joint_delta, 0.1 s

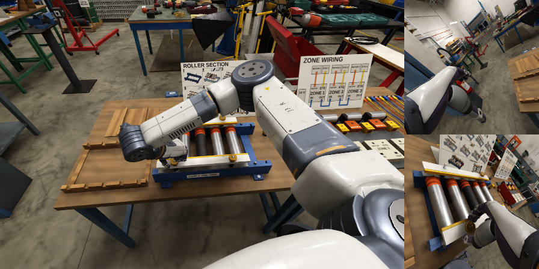R joints 89 19 -109 103 70 -106 157, 492 -111 133, 0 0 -100, 32 -95 0, 39, tips 15 19 125, 23 73 126, 6 73 125, -10 41 61, -22 40 55. L joints 105 98 -65 129 80 -70 35, 441 395 485, 42 0 -91, -91 0 -42, 96, tips 15 12 123, 21 -106 124, 4 -106 125, -13 -107 122, -28 -104 102. Torso joints 792. Base. Camera 121 -36 654, 61 -31 -72, -45 -89 0

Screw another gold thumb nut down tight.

R506506492520480513472499t500500500i500500500m500501500r500500502l501499502
